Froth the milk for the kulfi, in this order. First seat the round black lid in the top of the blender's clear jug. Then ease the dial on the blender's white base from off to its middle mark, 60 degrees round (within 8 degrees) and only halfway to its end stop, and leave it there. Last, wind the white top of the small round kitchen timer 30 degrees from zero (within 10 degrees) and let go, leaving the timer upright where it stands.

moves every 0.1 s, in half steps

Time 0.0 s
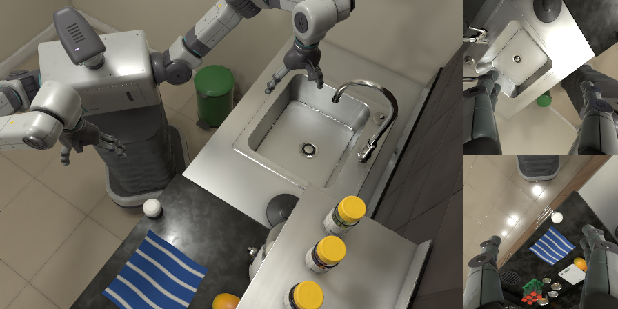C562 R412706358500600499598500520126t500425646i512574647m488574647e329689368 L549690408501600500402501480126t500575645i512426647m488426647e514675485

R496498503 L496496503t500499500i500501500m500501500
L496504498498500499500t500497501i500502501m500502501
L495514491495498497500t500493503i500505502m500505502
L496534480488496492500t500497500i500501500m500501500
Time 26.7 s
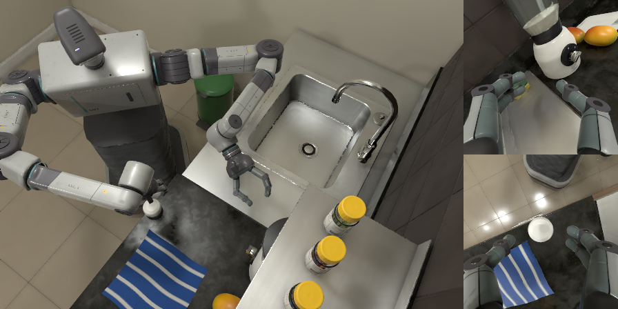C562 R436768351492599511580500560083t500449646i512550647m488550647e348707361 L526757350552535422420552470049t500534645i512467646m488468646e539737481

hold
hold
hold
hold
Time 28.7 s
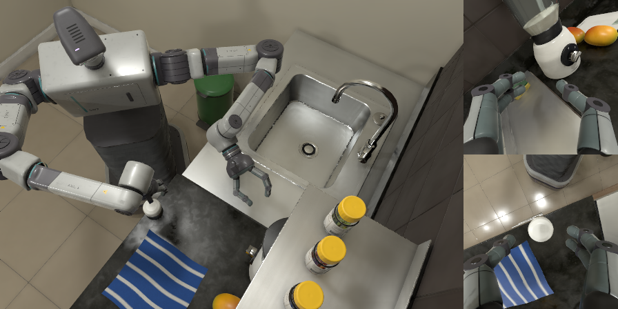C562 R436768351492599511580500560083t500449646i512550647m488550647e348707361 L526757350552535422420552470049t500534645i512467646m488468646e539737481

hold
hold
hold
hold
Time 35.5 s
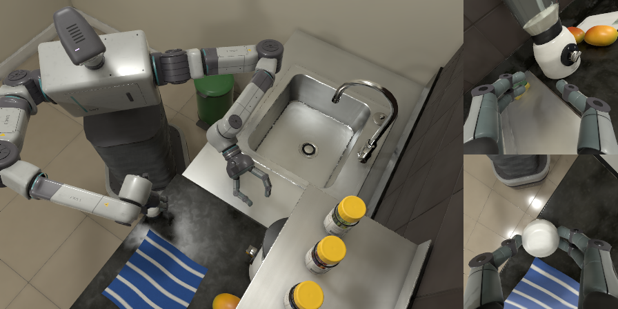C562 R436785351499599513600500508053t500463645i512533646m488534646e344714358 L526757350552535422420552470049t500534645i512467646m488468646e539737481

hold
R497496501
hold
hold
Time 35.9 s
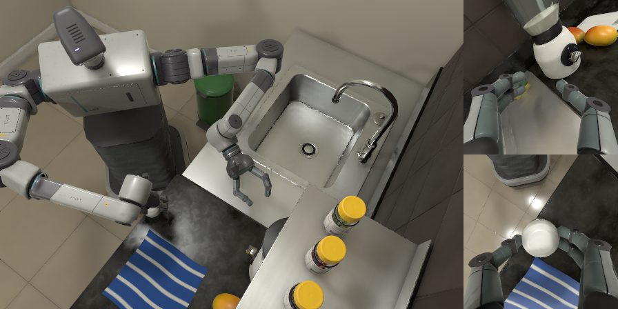C562 R436785351499599513600500507053t500463645i512533646m488534646e344714358 L526757350552535422420552470049t500534645i512467646m488468646e539737481

hold
Rt500517497i500487498m500487498
Rt500504500i500497500m500497500
Rt500499500i500501500m500501500
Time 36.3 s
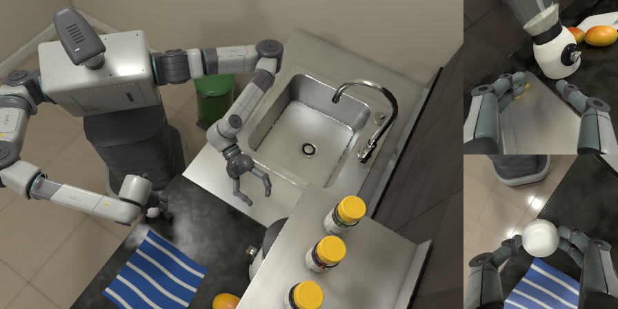C562 R436785351499599513600500507055t500463645i512534646m488535647e344714358 L526757350552535422420552470049t500534645i512467646m488468646e539737481

R498498504t500499500i500501500m500501500
Rt500498500i500502500m500502500
Rt500498500i500502500m500502500
Rt500494500i500508500m500508500
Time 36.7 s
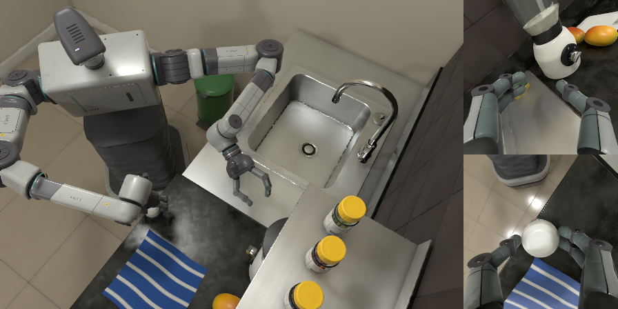C562 R436785351499599513600500507059t500460645i512536647m488537647e344714358 L526757350552535422420552470049t500534645i512467646m488468646e539737481

Rt500488500i500513500m500512500
Rt500491500
hold
hold
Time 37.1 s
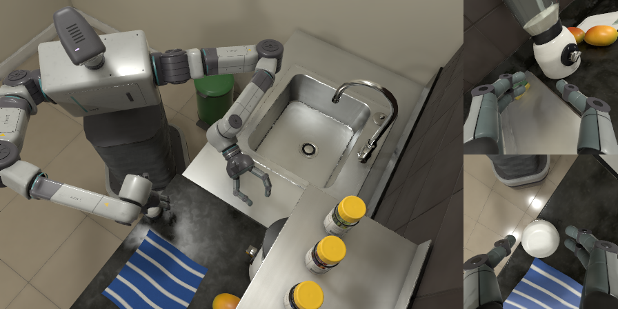C562 R436785351499599513600500508080t500450645i512548647m488548647e344714358 L526757350552535422420552470049t500534645i512467646m488468646e539737481

hold
R497490501
R496470500
R493442501
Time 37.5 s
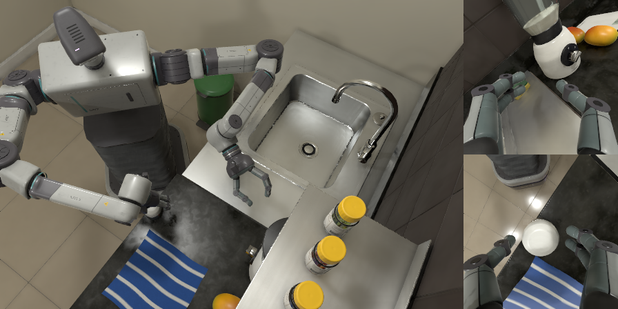C562 R436782351499599513600500508081t500450645i512548647m488549647e344713359 L526757350552535422420552470049t500534645i512467646m488468646e539737481

R488416506
R483398507
R481396511
R481406511
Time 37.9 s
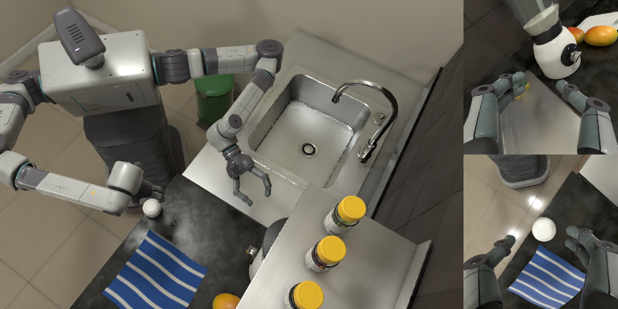C562 R434763352499599513600500507081t500450645i512548647m488549647e341704361 L526757350552534422420552470049t500534645i512467646m488468646e539737481

R485432508
R490456506
R494478504
hold
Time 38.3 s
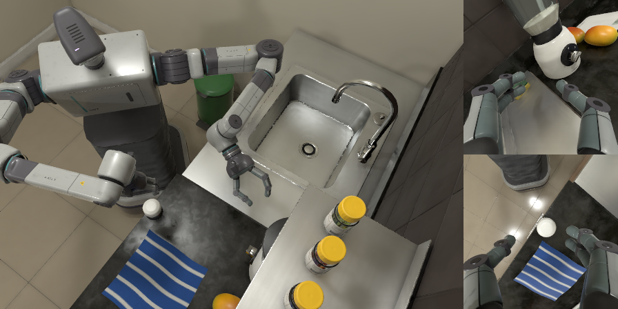C562 R432753353499599513600500507081t500450645i512548647m488549647e339700362 L526757350552535422420552470049t500534645i512467646m488468646e539737481

hold
hold
hold
hold
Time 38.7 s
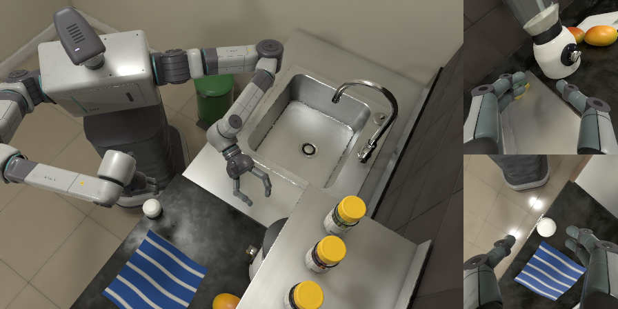C562 R432753353499599513600500507081t500450645i512548647m488549647e339700362 L526757350552535422420552470049t500534645i512467646m488468646e539737481

hold
hold
hold
hold
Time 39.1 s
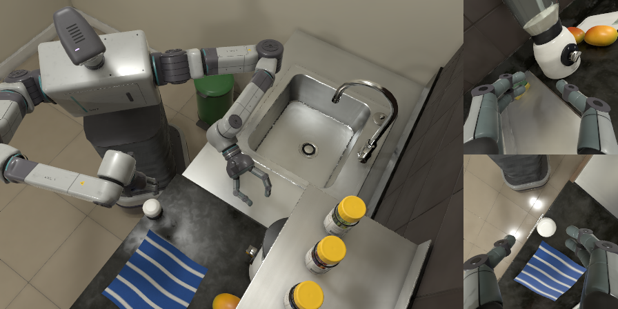C562 R432753353499599513600500507081t500450645i512548647m488549647e339700362 L526757350552535422420552470049t500534645i512467646m488468646e539737481

hold
hold
hold
hold
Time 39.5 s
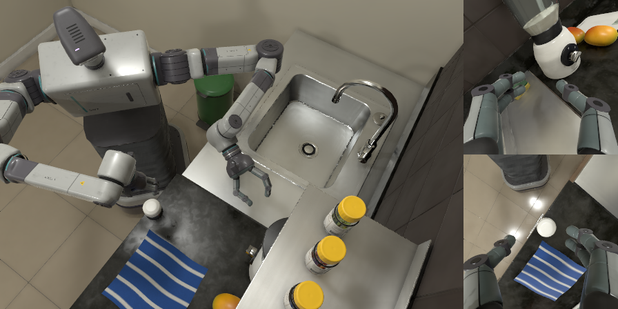C562 R432753353499599513600500507081t500450645i512548647m488549647e339700362 L526757350552535422420552470049t500534645i512467646m488468646e539737481

hold
hold
hold
hold
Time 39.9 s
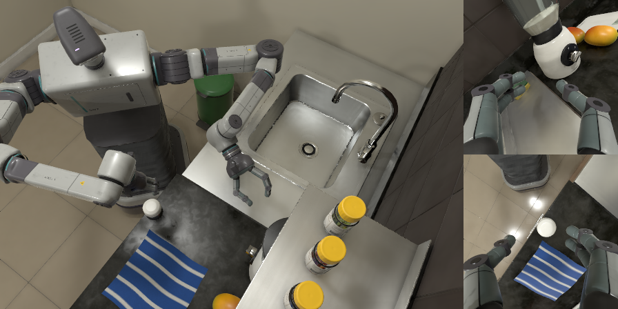C562 R432753353499599513600500507081t500450645i512548647m488549647e339700362 L526757350552535422420552470049t500534645i512467646m488468646e539737481

hold
hold
hold
hold
